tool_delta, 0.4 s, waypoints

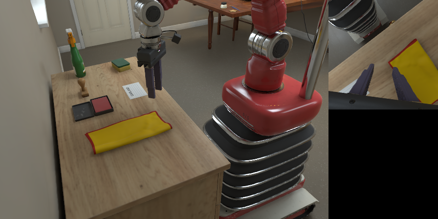R -62 456 796, -1 100 0, -37 -1 -93, 50. Camera 1399, -4 56 83, 100 6 0

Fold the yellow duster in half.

R499500452492501500500
